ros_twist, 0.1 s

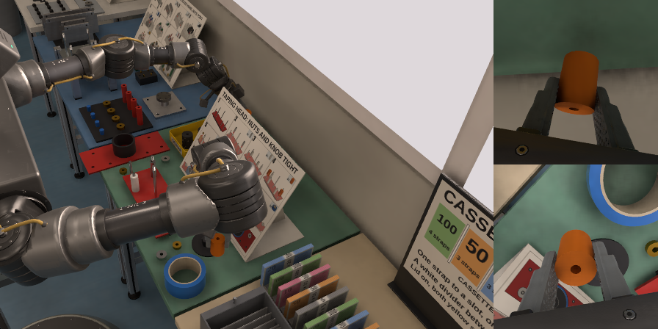R 484 -206 94, 0 0 -100, -88 47 0, 35. L 825 250 81, 54 -27 -80, 46 89 1, 34. Camera 105 -903 1064, 40 63 -66, 87 -49 6

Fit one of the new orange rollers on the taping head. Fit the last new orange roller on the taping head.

right_twist: {linear: {x: -0.079, y: 0.143, z: 0.126}, angular: {x: -0.01, y: -0.01, z: 0.16}}
right_gripper: {position: 0.025}
left_twist: {linear: {x: -0.213, y: 0.010, z: 0.082}, angular: {x: 0.09, y: 0.10, z: -0.75}}
left_gripper: {position: 0.000}
